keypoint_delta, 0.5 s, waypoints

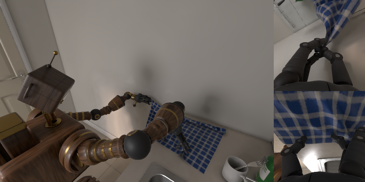R 192 641 565, -9 99 -12, 78 -1 -63, 68, tips 0 -45 145, 23 99 132, 0 41 147, -23 103 129. L 103 617 1008, 88 0 -47, 24 86 44, 0, tips 0 -2 141, 23 13 140, 0 -14 150, -23 12 140. Camera 1569, -1 45 89, 100 2 0

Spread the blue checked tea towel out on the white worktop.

R513501488494500497507501499t500501500i500504496m500505500r500500500 L500500500t500484489i500500500m500524489r500500500
